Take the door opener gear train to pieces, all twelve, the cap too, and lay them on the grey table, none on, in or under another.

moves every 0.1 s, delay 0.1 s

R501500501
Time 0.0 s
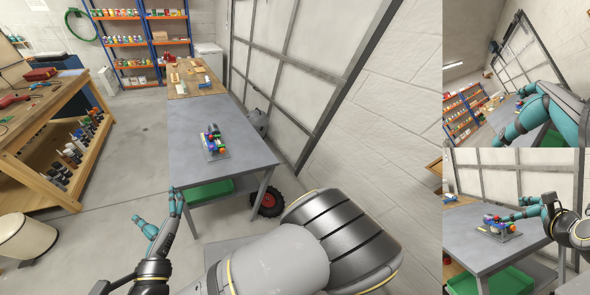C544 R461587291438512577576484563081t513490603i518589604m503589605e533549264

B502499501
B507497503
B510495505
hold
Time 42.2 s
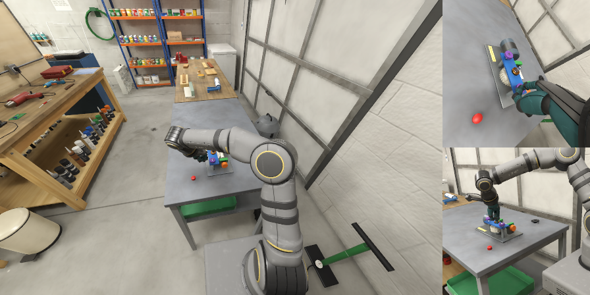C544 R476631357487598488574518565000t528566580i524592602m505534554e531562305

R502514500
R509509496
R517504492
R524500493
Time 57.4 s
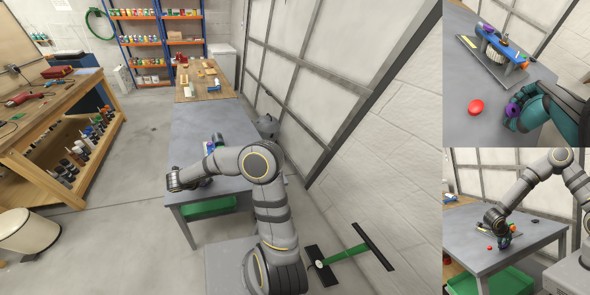C544 R479654348488596525590500544026t511519604i519558605m505558605e525564306

R501479503501500501500t501491500i500508500m500511500
R502464508502498501500t501493500m500507500
R503453515503496502500
R504447522504494502500i500502500e516483476
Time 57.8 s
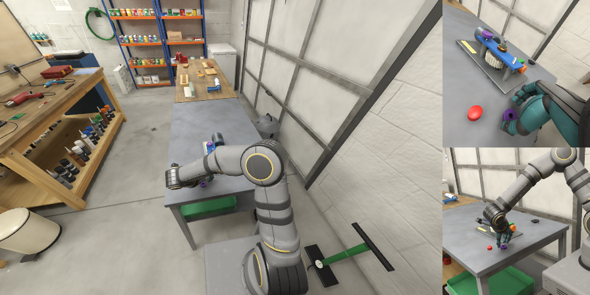C544 R480648349487596526589500545042t512512604i520566605m505568605e526561303

R505445528504494502500
R505447533503493501500m501500500
R505451538502493501500
R506464546501493500500
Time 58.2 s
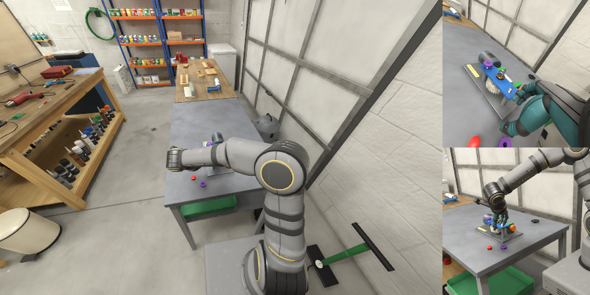C544 R481629358483594528586500551044t512511604i520567605m505568605e532556295

R508477554501493500500
R508492560500492499500
R508502561499492498500
R507512559497493498500
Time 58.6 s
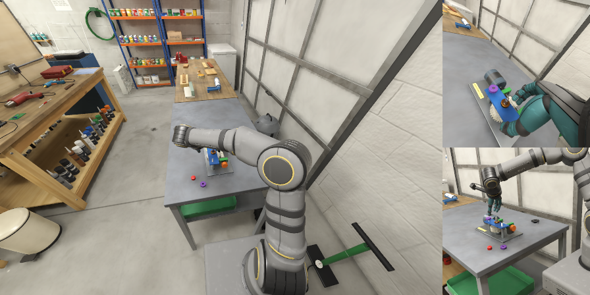C544 R483619376481594527581500559045t512511604i520567605m506568605e534558300

R507518554497494498500
R505518543498496499500
R504515531499497499500
R502509517
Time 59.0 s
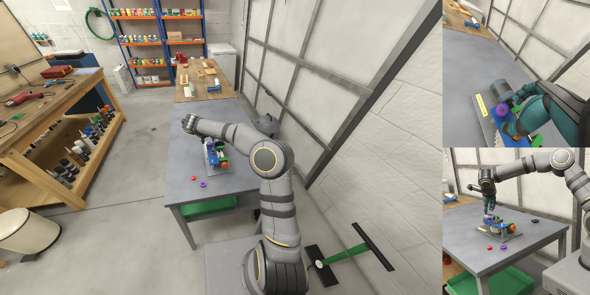C544 R485624394482596522576500565045t512511604i520567605m506568605e532568312

hold
hold
R501500500500500500500
hold
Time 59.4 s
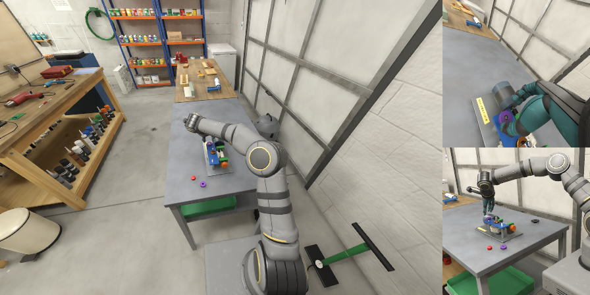C544 R485626399482596521575500566045t512511604i520567605m506568605e531571315

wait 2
R500506500
R501512499500499500500
R501518499
R501517500
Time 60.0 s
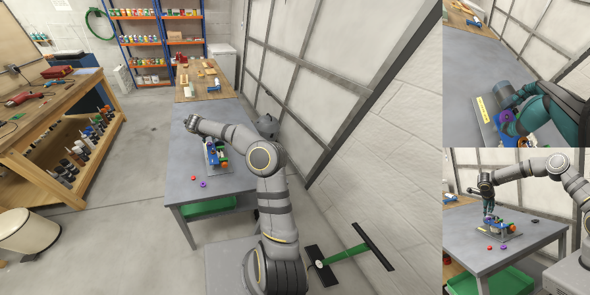C544 R485629399482596521575500566045t512511604i520567605m506568605e531572315

R500516500
R500513500
R501508500
hold
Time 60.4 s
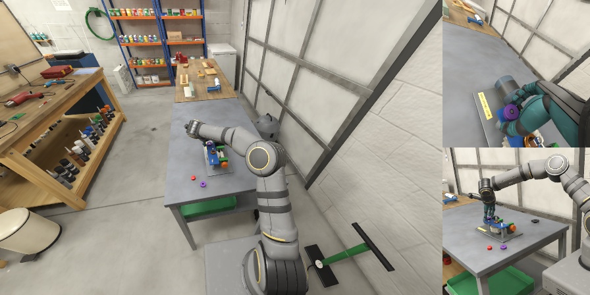C544 R485634398482596521575500567045t512511604i520567605m506568605e531573316

hold
R501500500
hold
Rt500503500i500497500m500498500
Rt500509500i500492500m500492500
Rt500512500i500489500m500489500
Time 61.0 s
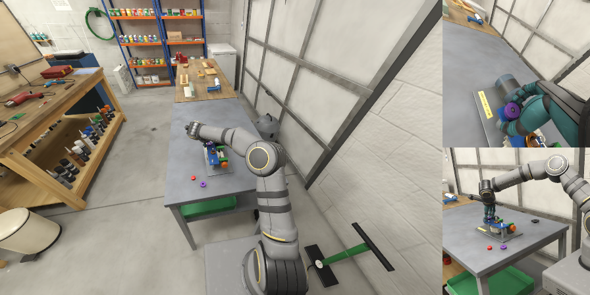C544 R485635399482596521575500566042t512512604i520566605m506567605e531573316

Rt500511500i500489500m500489500
Rt501502500i500499500m500499500
Rt501506498i500498499m499499499
Rt501511497i500497499m499497499
